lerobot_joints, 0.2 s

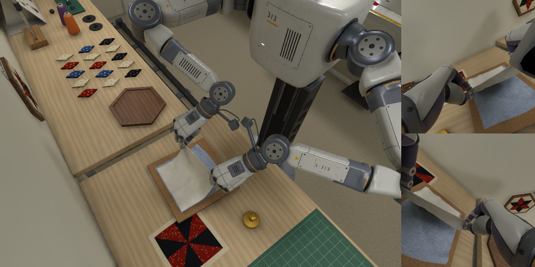R joints 88 18 -114 118 -145 96 -64, 489 -46 113, 18 -13 -97, 97 -16 20, 0, tips 14 41 126, 16 54 126, 7 45 62, -10 43 56, -22 42 51. L joints 54 56 -79 125 23 -50 80, 499 112 111, 13 -34 -93, -97 16 -20, 0, tips 13 -36 125, 17 -50 125, 7 -45 62, -10 -43 56, -22 -42 51. Torso joints 736. Base. Camera 776 359 859, -39 -44 -81, -75 67 0
{"right_j1.pos": 88.3, "right_j2.pos": 18.0, "right_j3.pos": -113.5, "right_j4.pos": 118.3, "right_j5.pos": -144.9, "right_j6.pos": 96.5, "right_j7.pos": -63.5, "right_grip.pos": 0, "right_thumb_x.pos": 13.6, "right_thumb_y.pos": 40.8, "right_thumb_z.pos": 125.6, "right_index_x.pos": 16.5, "right_index_y.pos": 53.6, "right_index_z.pos": 126.1, "right_middle_x.pos": 6.6, "right_middle_y.pos": 44.9, "right_middle_z.pos": 62.5, "right_ring_x.pos": -9.7, "right_ring_y.pos": 43.2, "right_ring_z.pos": 55.7, "right_little_x.pos": -21.7, "right_little_y.pos": 42.0, "right_little_z.pos": 50.8, "left_j1.pos": 54.2, "left_j2.pos": 56.3, "left_j3.pos": -78.7, "left_j4.pos": 125.1, "left_j5.pos": 22.6, "left_j6.pos": -49.5, "left_j7.pos": 79.6, "left_grip.pos": 0, "left_thumb_x.pos": 12.9, "left_thumb_y.pos": -36.3, "left_thumb_z.pos": 125.0, "left_index_x.pos": 16.9, "left_index_y.pos": -50.5, "left_index_z.pos": 125.3, "left_middle_x.pos": 6.6, "left_middle_y.pos": -45.0, "left_middle_z.pos": 62.5, "left_ring_x.pos": -10.5, "left_ring_y.pos": -43.1, "left_ring_z.pos": 55.7, "left_little_x.pos": -22.0, "left_little_y.pos": -41.7, "left_little_z.pos": 51.0, "t1.pos": 736.1, "forward.pos": 0.0, "left.pos": 0.0, "turn_left.pos": 0.0}

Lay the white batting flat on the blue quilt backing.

{"right_j1.pos": 87.4, "right_j2.pos": 17.4, "right_j3.pos": -114.8, "right_j4.pos": 118.4, "right_j5.pos": -147.2, "right_j6.pos": 97.2, "right_j7.pos": -61.9, "right_grip.pos": 0, "right_thumb_x.pos": 16.7, "right_thumb_y.pos": 60.0, "right_thumb_z.pos": 118.9, "right_index_x.pos": 20.0, "right_index_y.pos": 34.9, "right_index_z.pos": 118.5, "right_middle_x.pos": 6.6, "right_middle_y.pos": 45.0, "right_middle_z.pos": 62.4, "right_ring_x.pos": -9.8, "right_ring_y.pos": 43.4, "right_ring_z.pos": 55.6, "right_little_x.pos": -21.4, "right_little_y.pos": 42.0, "right_little_z.pos": 50.8, "left_j1.pos": 52.4, "left_j2.pos": 56.6, "left_j3.pos": -78.5, "left_j4.pos": 125.1, "left_j5.pos": 19.4, "left_j6.pos": -48.5, "left_j7.pos": 80.7, "left_grip.pos": 0, "left_thumb_x.pos": 16.4, "left_thumb_y.pos": -55.3, "left_thumb_z.pos": 118.5, "left_index_x.pos": 20.2, "left_index_y.pos": -34.4, "left_index_z.pos": 119.0, "left_middle_x.pos": 6.6, "left_middle_y.pos": -45.1, "left_middle_z.pos": 62.4, "left_ring_x.pos": -10.7, "left_ring_y.pos": -43.4, "left_ring_z.pos": 55.5, "left_little_x.pos": -21.5, "left_little_y.pos": -41.7, "left_little_z.pos": 51.1, "t1.pos": 736.1, "forward.pos": 0.0, "left.pos": 0.0, "turn_left.pos": 0.0}
